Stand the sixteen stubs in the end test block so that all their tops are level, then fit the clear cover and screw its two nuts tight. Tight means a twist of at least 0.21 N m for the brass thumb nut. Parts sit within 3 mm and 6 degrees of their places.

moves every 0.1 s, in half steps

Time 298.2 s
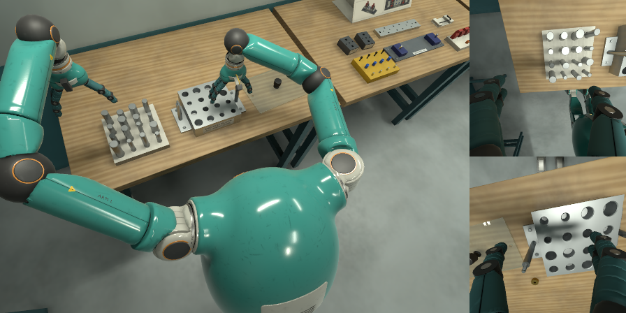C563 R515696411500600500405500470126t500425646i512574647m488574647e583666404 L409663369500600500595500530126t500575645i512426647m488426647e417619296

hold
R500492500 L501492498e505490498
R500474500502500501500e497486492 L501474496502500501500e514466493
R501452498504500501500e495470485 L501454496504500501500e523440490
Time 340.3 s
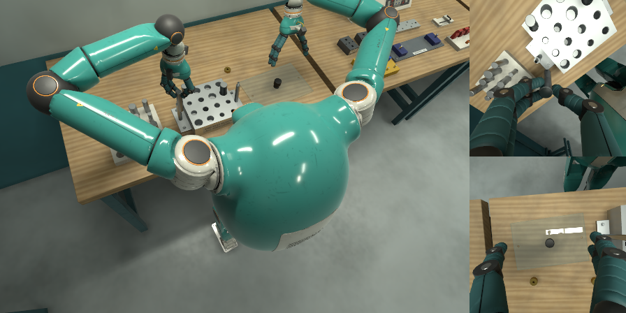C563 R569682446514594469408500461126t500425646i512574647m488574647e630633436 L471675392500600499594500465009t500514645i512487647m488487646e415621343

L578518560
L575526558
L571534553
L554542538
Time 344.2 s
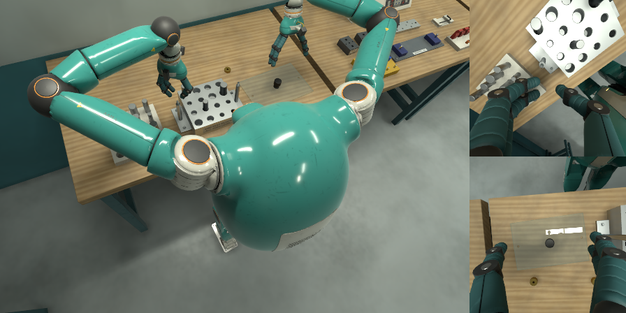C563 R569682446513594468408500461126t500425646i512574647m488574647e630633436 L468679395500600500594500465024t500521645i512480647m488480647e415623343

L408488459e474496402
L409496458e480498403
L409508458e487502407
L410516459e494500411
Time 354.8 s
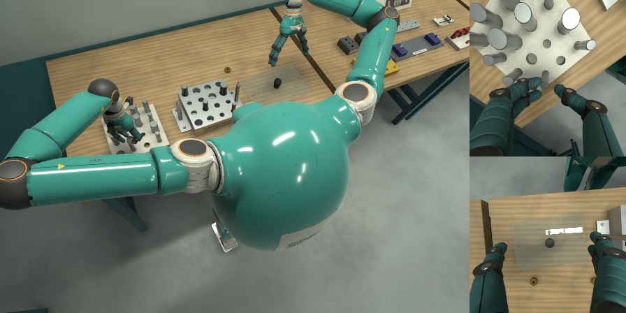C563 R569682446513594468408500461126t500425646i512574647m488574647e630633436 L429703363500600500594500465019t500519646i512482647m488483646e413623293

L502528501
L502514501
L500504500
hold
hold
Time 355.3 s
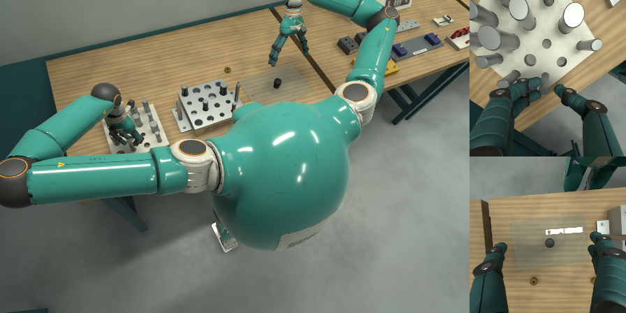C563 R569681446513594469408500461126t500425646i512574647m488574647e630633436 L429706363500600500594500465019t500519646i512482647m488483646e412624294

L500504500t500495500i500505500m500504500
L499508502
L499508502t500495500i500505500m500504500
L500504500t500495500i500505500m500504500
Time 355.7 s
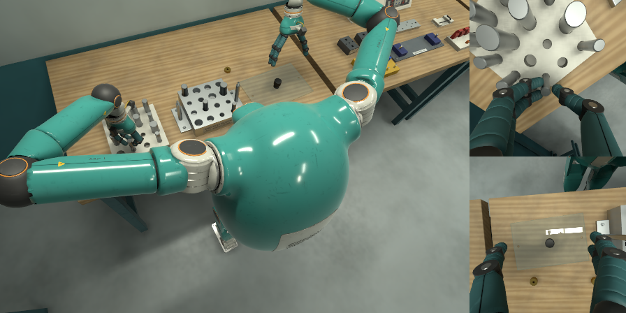C563 R569682446513594469408500461126t500425646i512574647m488574647e630633436 L429707364500600500594500465011t500514646i512486647m488486646e412624295

Lt500495500i500505500m500504500
Lt500497500i500505500m500504500
Lt500497498i500503498m500502499
Lt500492496i500506497m500505497
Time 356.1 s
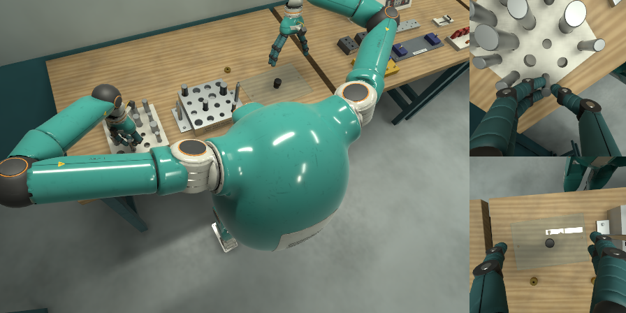C563 R569682446513594469408500461126t500425646i512574647m488574647e630633436 L429707363500600500594500465007t500513646i512489647m488488647e412624295

Lt500487494i500509496m500509496
Lt500487494
L500494500i500509496
L500474500m500509497
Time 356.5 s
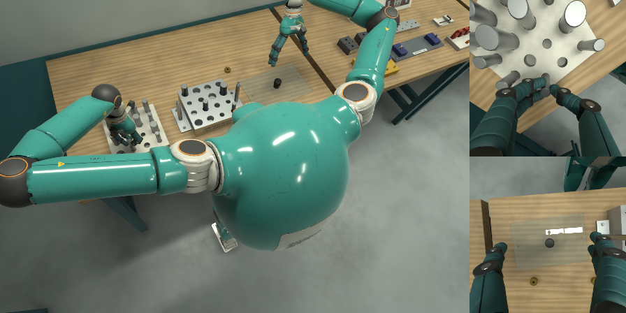C563 R569682446513594468408500461126t500425646i512574647m488574647e630633436 L429707363500600500594500465004t500511645i512490646m488488646e412624295

L502450501
L502428504
L508414510
L525416520
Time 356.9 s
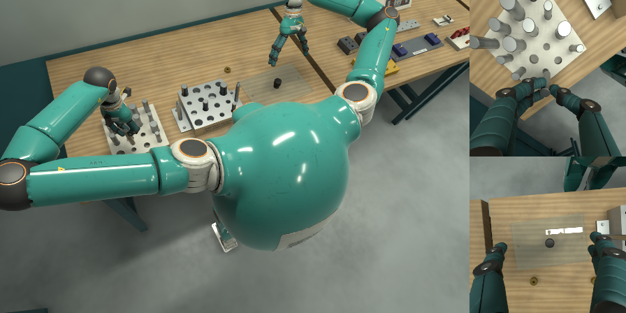C563 R569681446513594469408500461126t500425646i512574647m488574647e630633436 L430692364500600500594500465004t500510645i512490646m488488646e414621292

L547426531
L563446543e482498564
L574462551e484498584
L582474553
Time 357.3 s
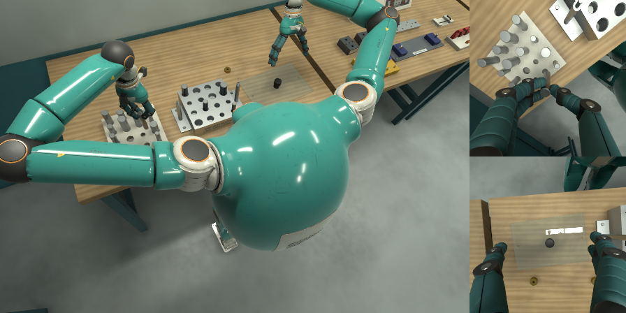C563 R569682446514594468408500461126t500425646i512574647m488574647e630633436 L445679374500600500594500465004t500510645i512490646m488488646e411621305

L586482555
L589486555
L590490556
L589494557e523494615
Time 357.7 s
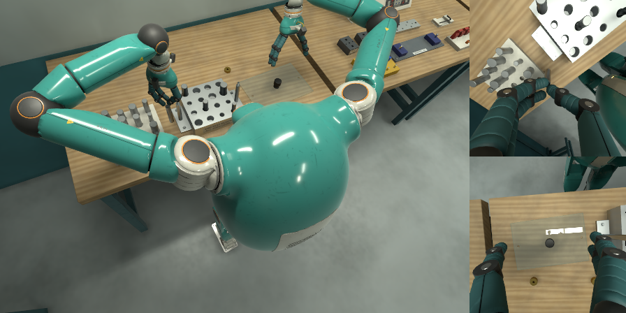C563 R569681446514594469408500461126t500425646i512574647m488574647e630633436 L465676386500600500594500465000t500504642i512495644m488493644e411622330

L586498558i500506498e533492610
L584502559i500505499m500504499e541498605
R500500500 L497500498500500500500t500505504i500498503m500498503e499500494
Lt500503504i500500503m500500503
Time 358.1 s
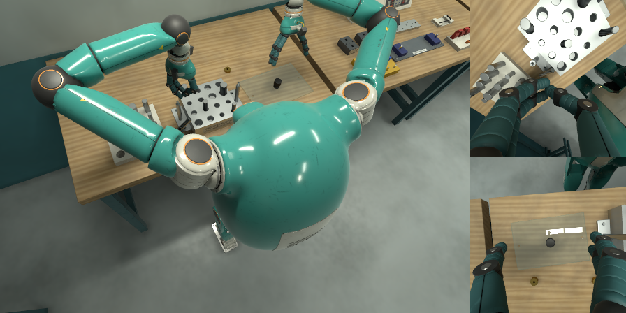C563 R569682447513594468408500461126t500425646i512574647m488574647e630633436 L472676392499600499594501466000t500505643i512494646m488494646e417620346

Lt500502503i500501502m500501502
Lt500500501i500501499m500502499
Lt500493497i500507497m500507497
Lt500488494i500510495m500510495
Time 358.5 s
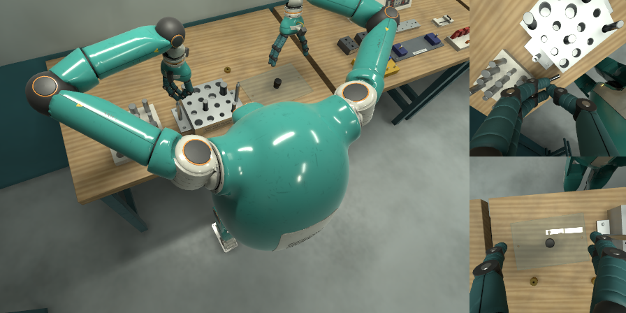C563 R569682447513594468408500461126t500425646i512574647m488574647e630633436 L472676391500600499594500465000t500505645i512496646m488496646e415621342

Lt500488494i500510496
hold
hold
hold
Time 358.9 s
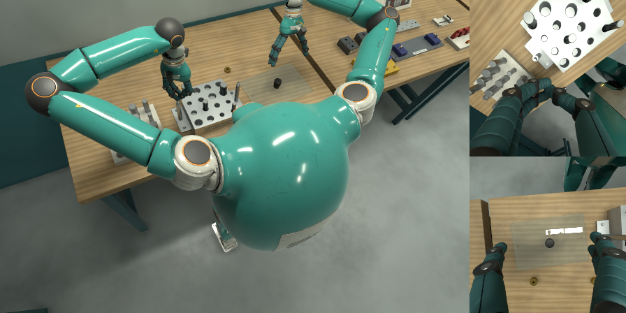C563 R569682446513594469408500461126t500425646i512574647m488574647e630633436 L472676391500600500594500465000t500504644i512498646m488497645e415621342

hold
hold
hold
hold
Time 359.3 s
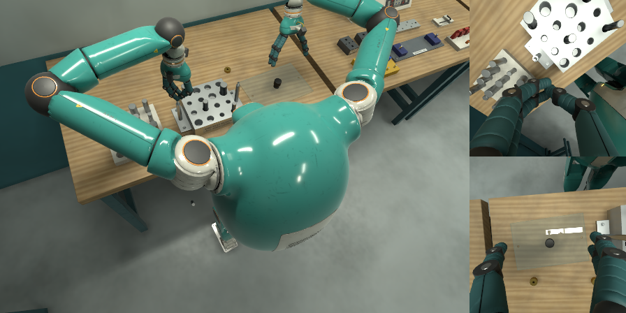C563 R569682446513594469408500461126t500425646i512574647m488574647e630633436 L471676391500600500594500465000t500504644i512498646m488497645e415621342

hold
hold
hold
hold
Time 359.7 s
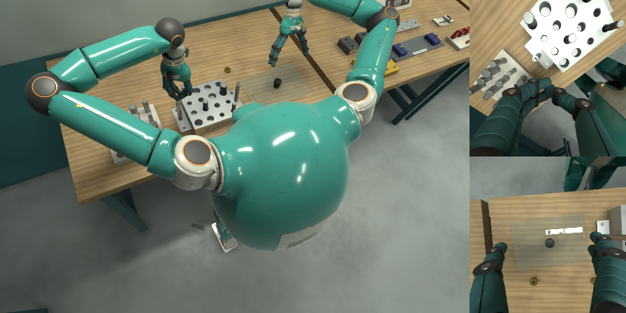C563 R569682446513594469408500461126t500425646i512574647m488574647e630633436 L471676391500600500594500465000t500504644i512498646m488497645e415621342

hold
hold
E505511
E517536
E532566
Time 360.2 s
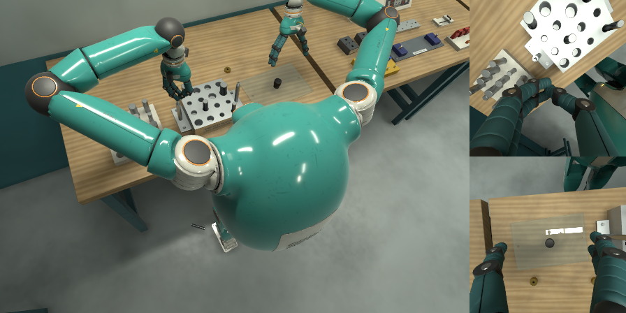C563 R569682446513594469408500461126t500425646i512574647m488574647e630633436 L472676391500600500594500465000t500504644i512498646m488497645e415621342

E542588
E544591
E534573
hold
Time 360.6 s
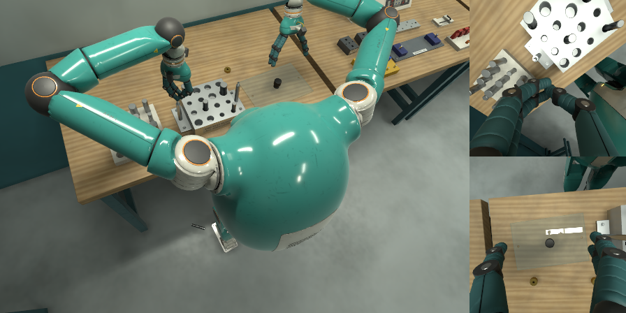C563 R569682446513594469408500461126t500425646i512574647m488574647e630633436 L472676391500600500594500465000t500504644i512498646m488497645e415621342

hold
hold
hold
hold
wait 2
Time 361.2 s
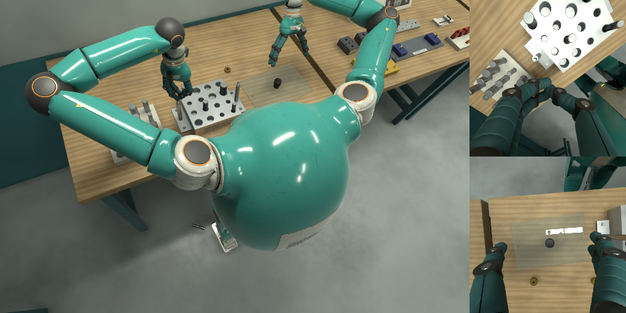C563 R569682446513594469408500461126t500425646i512574647m488574647e630633436 L472676391500600500594500465000t500504644i512498646m488497645e415621342

B498500499
B490501495
B479502489
B467504483
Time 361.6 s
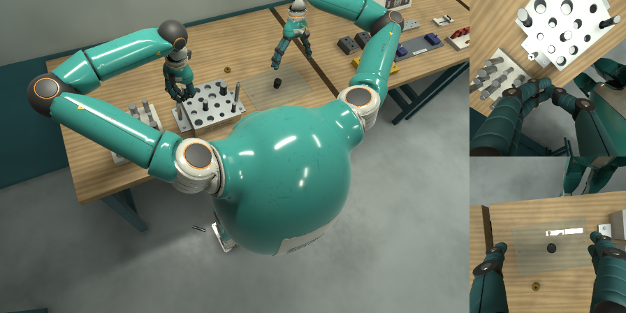C563 R573682441513594468407500463126t500425646i512574647m488574647e633633431 L474677388500600499593500463000t500504644i512498646m488497645e417621340

B456505478
B448506475
B442507471
B438507469
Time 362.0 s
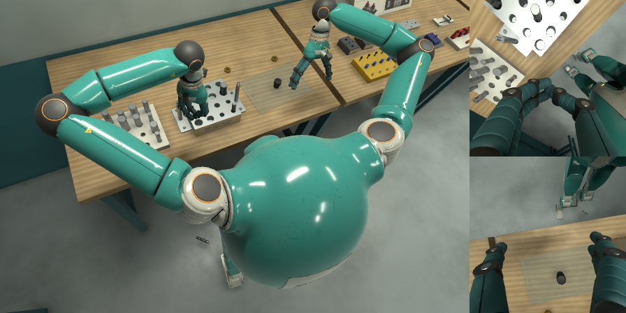C563 R589682415510594467404500470126t500425646i512574647m488574647e646633403 L486676370500600499590500456000t500504644i512498646m488497645e424621329

B437508468
B437508468
B439507469
B444506472
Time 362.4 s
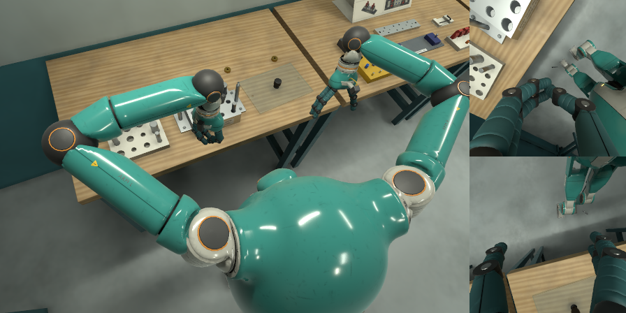C563 R604681383507594467402500480126t500425646i512574647m488574647e660633366 L497676348500600500585500447000t500504644i512498646m488497645e432621314

B452506476
B461505480
L497502505 B471503485
B482502491
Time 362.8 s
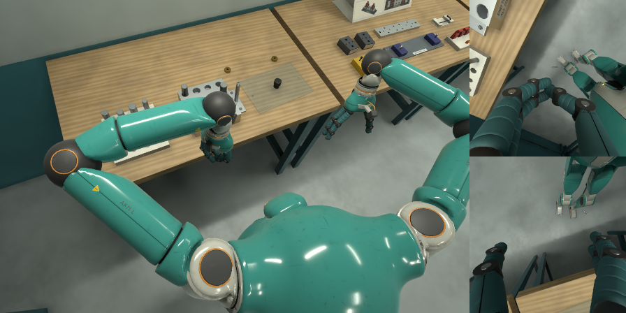C563 R611681364505594466401500485126t500425646i512574647m488574647e667633341 L503676335500600500582500443000t500504644i512498646m488497645e436621304

hold
hold
hold
hold
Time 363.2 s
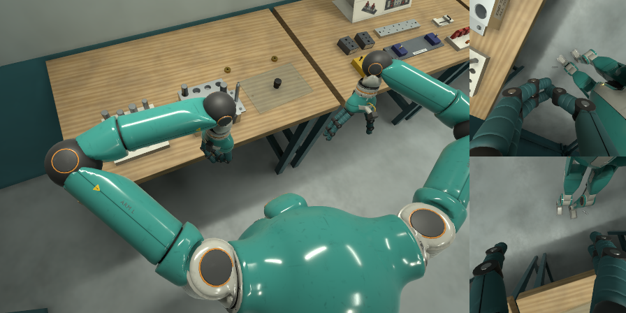C563 R611682365505594466401500485126t500425646i512574647m488574647e668633339 L503677336500600499582500442000t500504644i512498646m488497645e436621303

hold
hold
hold
hold
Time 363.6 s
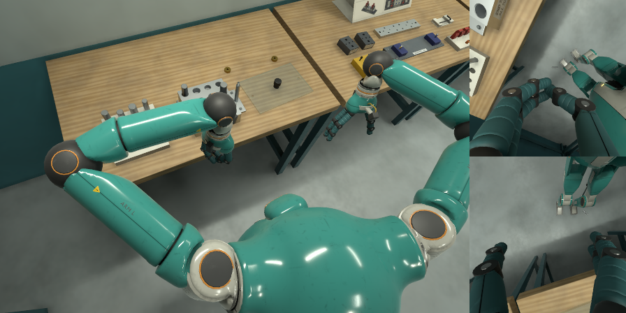C563 R611682364505594466401500485126t500425646i512574647m488574647e668633339 L503676335500600500582500442000t500504644i512498646m488497645e436621302

hold
hold
Lt500491496i500507497m500507497
Lt500504502i500495502m500495502
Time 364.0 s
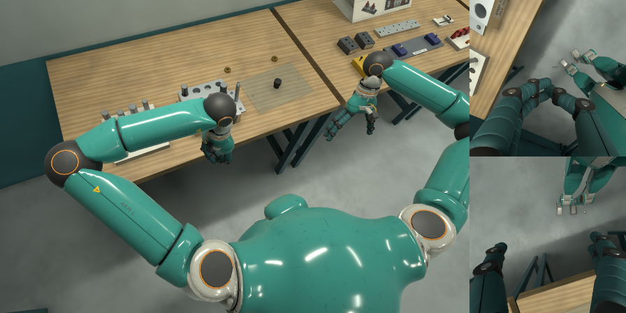C563 R611682364505594466401500485126t500425646i512574647m488574647e668633339 L503676335500600500582500442000t500504644i512497646m488497645e436621302

Lt500525508i500468508m500472507
Lt500558506i500452507m500449507
Lt500563500i500442500m500442501
Lt500543497i500459496m500458497
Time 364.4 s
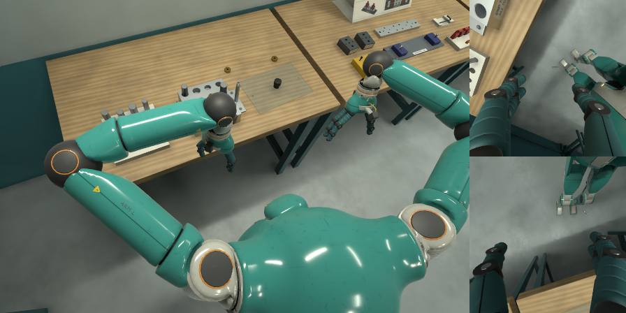C563 R611682364505594466401500485126t500425646i512574647m488574647e668633339 L503676335500600500582500442093t500558651i512448653m488447653e436621302

Lt500524494i500475495m500475495
Lt500512495i500484495m500484495
Lt500508497
L498504499t500498498i500500498m500500498
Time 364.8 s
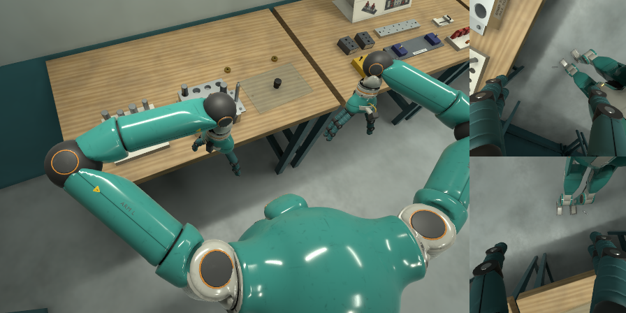C563 R611682364505594466401500485126t500425646i512574647m488574647e668633339 L503676335500600500582500442126t500574646i512429648m488428648e436621302

L495520497t500489499i500510499m500510499
L491540492500498500500i500511500m500511500
L485564489500486500500t500488499i500511499m500510499
L482584487499472502500t500492500i500511500m500511500
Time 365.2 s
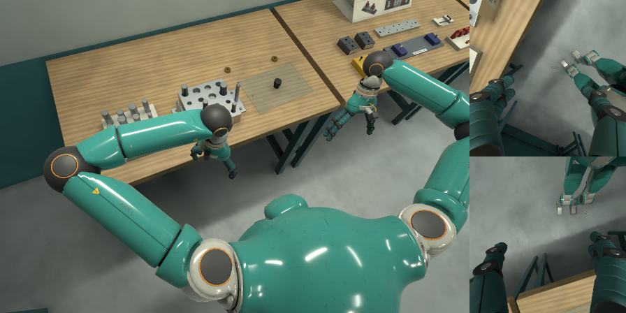C563 R611682364505594466401500485126t500425646i512574647m488574647e668633339 L501685334500600499584500446106t500563645i512440647m488439647e434624301

L476600486497464501500t500493500i500511500m500511500
L474608485497460501500t500495500i500512500m500512500
L475612483497456501500t500494500i500511497m500511499e487548490
L480612479497456501500t500493500i500512493m500511494e490548494
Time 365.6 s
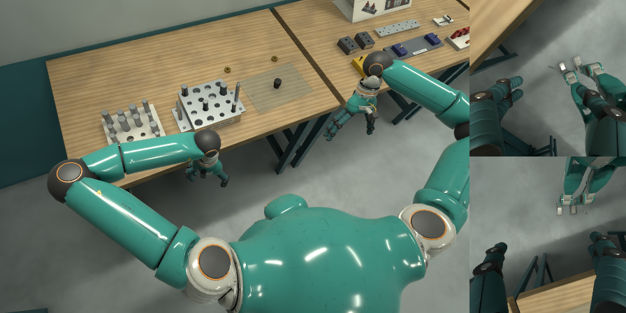C563 R611682364505594466401500485126t500425646i512574647m488574647e668633339 L495711330499600496598500478082t500554645i512455645m488454646e431635299

L482608476497458501500t500492500i500513487m500512489e491552492
L482604471496458500500t500491498i500512486m500513485
L481604468496456500500t500491495i500511490m500511489
L484608463496456500500t500491492i500510496m500511494
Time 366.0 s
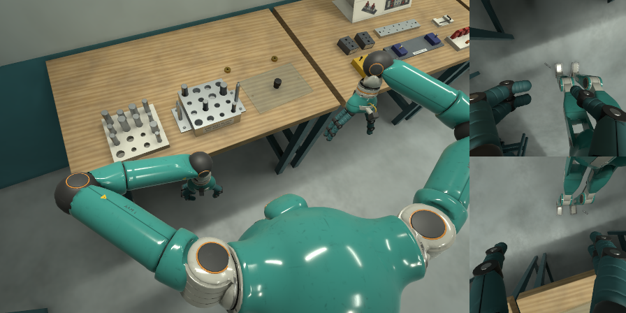C563 R611682364505594466401500485126t500425646i512574647m488574647e668633339 L491735323501600492599500511056t500543643i512470631m488470632e428647297

L488606461497458501500t500490489i500508499m500509498
L489604455498458499500t500488488m500506499
L492600449497458498500t500490492m500504500
L494598446497458498500t500492496m500502500e497556468
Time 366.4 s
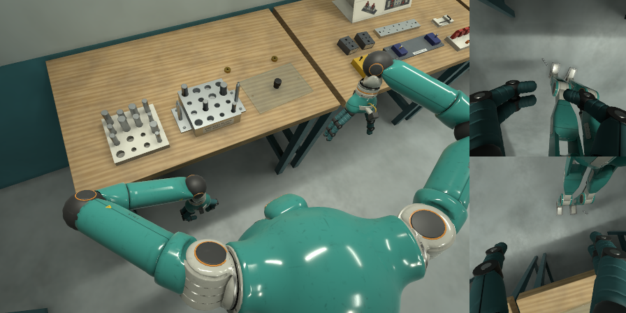C563 R611682364505594466401500485126t500425646i512574647m488574647e668633339 L489758313504599490591500542036t500530630i512477631m488477631e427662291

L496594442498456499500t500494499e499554465
L497592436498456499500t500495500
L502588428498458496500
L506582425498458496500
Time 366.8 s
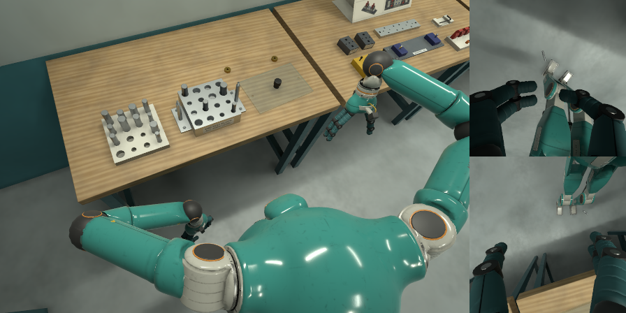C563 R611682364505594466401500485126t500425646i512574647m488574647e668633339 L489777298509599490573500569030t500524630i512477631m488478631e427674282

L509572429498462496500
L509560436499468497500
L507548448500480500500
L507536460500490500500
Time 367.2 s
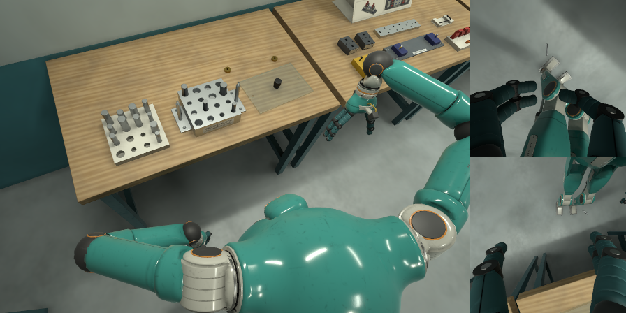C563 R611682364505594466401500485126t500425646i512574647m488574647e668633339 L491790285513599491557500582029t500524630i512477631m488478631e428684271

L503524474e504514489
L502514485
L501506494
L501502498
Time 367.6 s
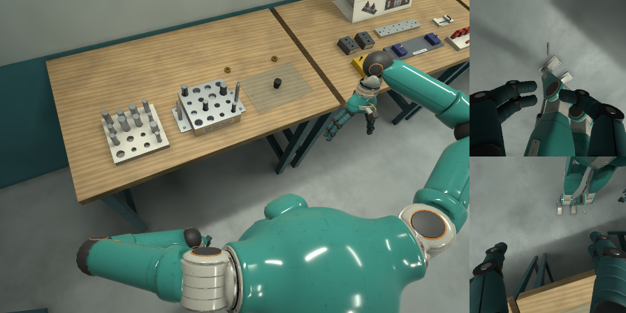C563 R611682364505594466401500485126t500425646i512574647m488574647e668633339 L491793282513599491557500582029t500524630i512477631m488478631e429687269

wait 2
R500502500
R500508500 L499506497498500499500
R499516502498500499500e501522510 L501514494e501516491
R499522502e504536516 L501520494498500499500e496528486
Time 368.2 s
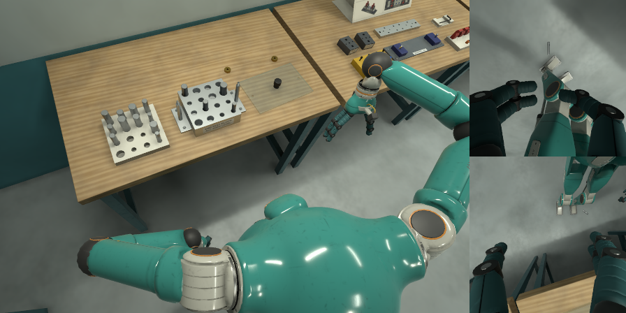C563 R611683364505594466401500485126t500425646i512574647m488574647e668635339 L491794282513599491557500582029t500524630i512477631m488478631e429688269

R500530500497500501500e508544518 L502524492497500501500e495536488
R500528500e509544517 L500528500e495538493
R500534500498500499500e508550518 L498534499500500500500e495544493
R500542500e508556518 L498542499e495550493
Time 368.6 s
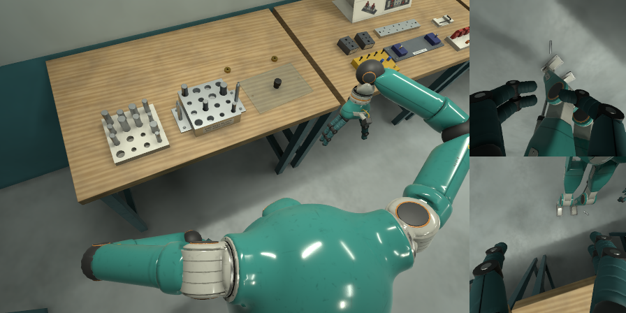C563 R611691364505593464401500485126t500425646i512574647m488574647e669646344 L491801280513598489557502582029t500524630i512477631m488478631e429697267

R500544500e509558517 L499546502e497552494
R501548498e509558512 L499550502e500554493
R501546498e507558511 L499548502e500552493
R500540500e506554510 L500542504e500548493
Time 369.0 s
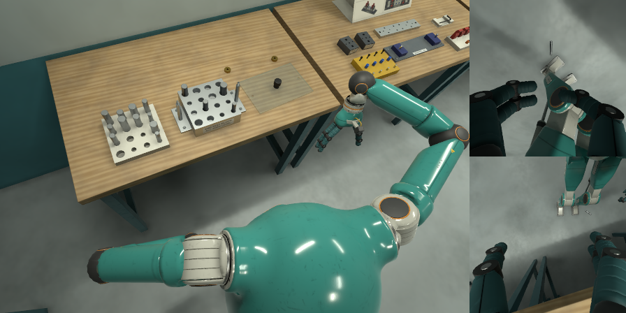C563 R611701364506593464401500485126t500425646i512574647m488574647e671659347 L491811280513598489557502582029t500524630i512477631m488478631e428709265

R499534502502500501500e504546509 L500536504e497542494
R500534500e503546506 L500536500e496542495
R501536498e502548508 L500538500e498544496
R500540500e502550508 L499540502e499546495
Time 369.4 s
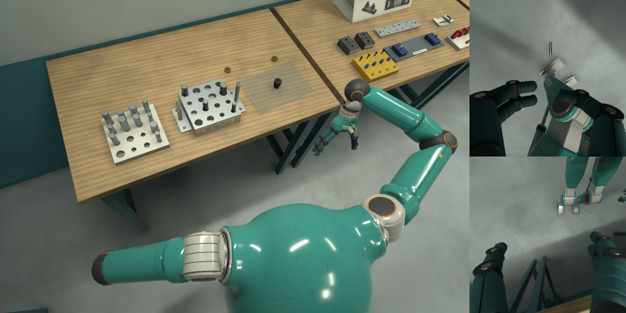C563 R611710364505593465401500485126t500425646i512574647m488574647e672669348 L491820280513598489557502582029t500524630i512477631m488478631e428718264

R500540500e500548507 L501540503e499544495
R500540500e501548505 L501542503502500501500e501544494
R500538500e501544505 L501540503e501542494
R500538500e501544505 L499538502e500540496
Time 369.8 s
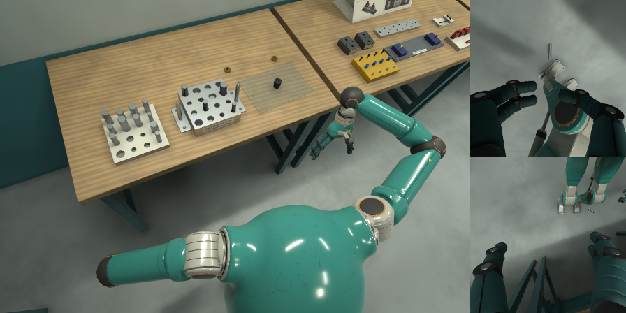C563 R611719364505593465401500485126t500425646i512574647m488574647e672680349 L491829281513599490557501582029t500524630i512477631m488478631e428728263

R500536500e501542505 L500536500e499538495
R500538500e502542504 L500538500e501538494
R500538500e501540503 L500538500e501538494
R500538500e501542503 L499538502e501538494
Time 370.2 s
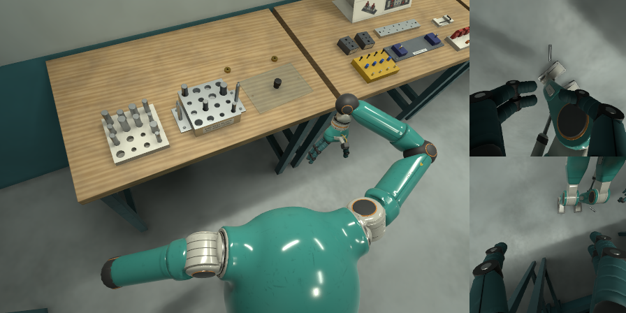C563 R611726364505593465401500485126t500425646i512574647m488574647e673689350 L491836281513599489557501582029t500524630i512477631m488478631e428737262

R500538500e501542503 L499540502e501540494
R500538500e502542504 L501540503e500540496
R500538500e502542504 L501538503e500540496
R500542500e502544504 L500542500e501540494
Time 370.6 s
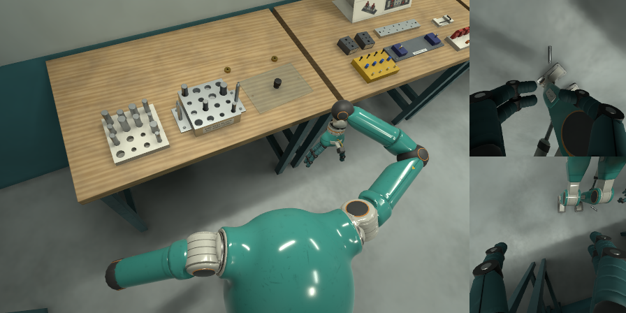C563 R611734364505593465401500485126t500425646i512574647m488574647e673698351 L491845282513599489557501582029t500524630i512477631m488478631e428746261

R500542500e502544504 L500542500e503540495
R500536500e501540505 L500536500e500536496
R500540500e501542505 L500540500e501538494
R499542502e501542505 L500542500e501540494
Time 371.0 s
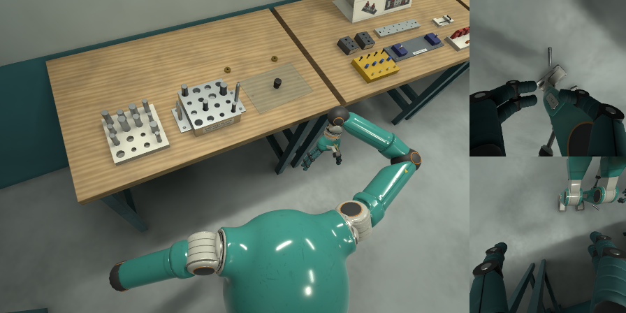C563 R611744364505593465401500485126t500425646i512574647m488574647e673707352 L491855282513599490557501582029t500524630i512477631m488478631e429754260

R499540502e501542505 L500540500e500540496
R500540500502500501500e501544505 L500540500503500499500e500540496
R500542500e501548505 L499542502e500542496
R500544500e500548507 L500542500500500500500e502544497
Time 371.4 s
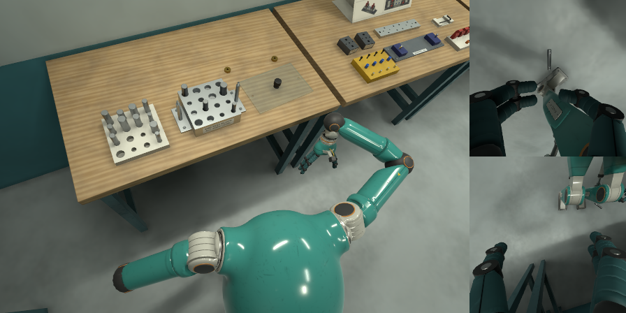C563 R611753364505594465401500485126t500425646i512574647m488574647e674717353 L491864282513599491557500582029t500524630i512477631m488478631e429763259

R500542500e500544507 L500542500e502544497
R500544500e500546507 L502544501e503546495
R500544500e500548507 L502544501e503546495
R500544500e502548508 L499544502e503544495
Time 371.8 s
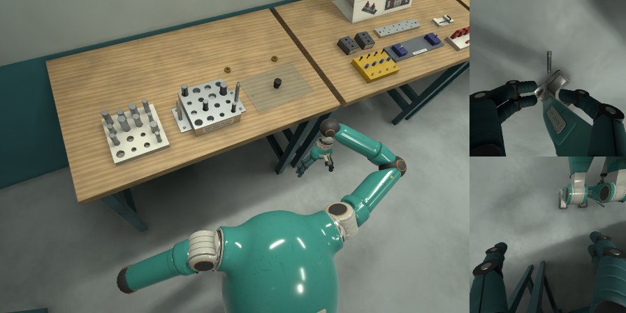C563 R611763364505594466401500485126t500425646i512574647m488574647e674727355 L491874282513599490557501582029t500524630i512477631m488478631e429773258

R500540500e502544508 L498540499e500542496
R500540500e501546510 L500542500e501544494
R500544500e501550510 L499544502e503546495
R500542500e501548510 L499542502e503544495
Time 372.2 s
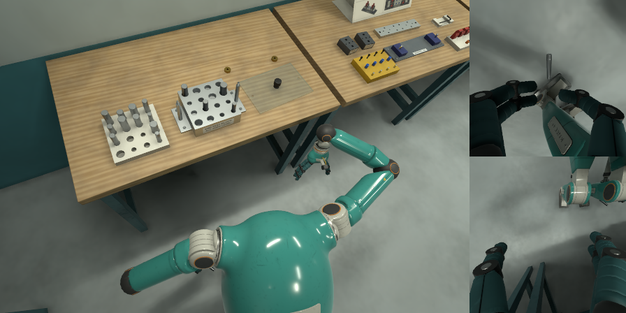C563 R611772364505594466401500485126t500425646i512574647m488574647e675738357 L491883282513599490557501582029t500524630i512477631m488478631e430783257

R500538500e502544508 L500538500e502542492
R500534500e501542510 L500536500502500501500e502540492
R500528500e498542511 L502530501e501536491
R500522500e499532509 L501522503e503528490
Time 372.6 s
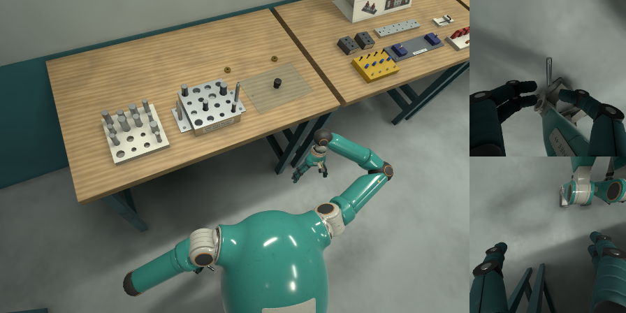C563 R611779364505594466401500485126t500425646i512574647m488574647e675747359 L491891282513599491557500582029t500524630i512477631m488478631e430791256

R501516498e500522504 L499516502e506518490
R501510498e501514503 L500512500e507510488
R500506500500500500500 Le506506490
L500502500
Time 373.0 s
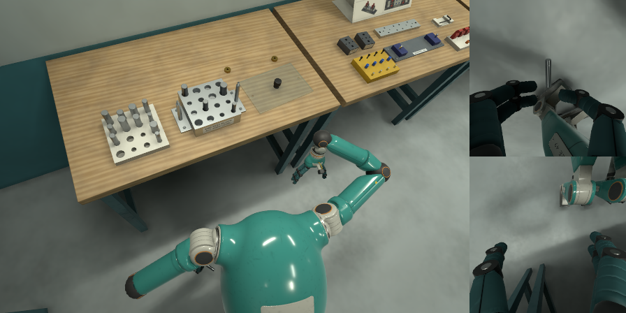C563 R611782364505594466401500485126t500425646i512574647m488574647e675750359 L491893283513599491557500582029t500524630i512477631m488478631e431794253

hold
hold
E401500
hold
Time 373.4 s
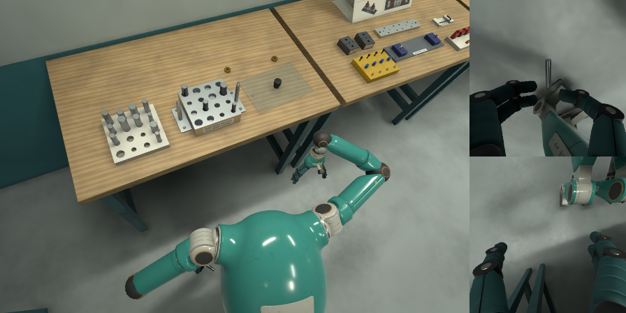C563 R611782364505594466401500485126t500425646i512574647m488574647e675750359 L491893283513599491557500582029t500524630i512477631m488478631e431794253

hold
hold
hold
hold
